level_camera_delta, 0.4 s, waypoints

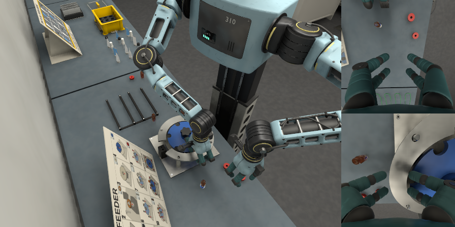R 95 834 493, 0 100 1, -46 -1 89, 37, tips 19 -28 112, 19 26 111, -19 26 111, -19 -28 112. L 220 722 349, 0 100 0, 90 0 43, 36, tips 18 26 131, 19 -26 131, -19 -26 131, -19 26 131. Base. Camera 1753, -1 76 65, 100 2 0

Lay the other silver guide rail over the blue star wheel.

R499486501500500500504t500500500i500505503m500504502r500500500 L500500500500500500499i500500500m500500500r500500500 B500500500
